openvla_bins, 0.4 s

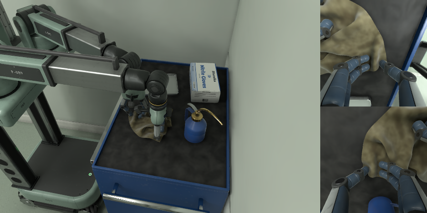R -6 100 928, 0 71 70, 10 -70 71, 22, tips 0 -19 145, 12 20 147, -12 20 147. L -99 28 1003, 2 72 69, -100 -4 7, 21, tips 0 21 146, 12 -18 147, -12 -17 147. Camera 733, 0 -72 -69

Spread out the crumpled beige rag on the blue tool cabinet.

129 124 131 128 128 128 13 128 132 128 128 122 128 128 122 128 133 129 128 128 128 128 12 128 123 127 128 133 128 128 134 128
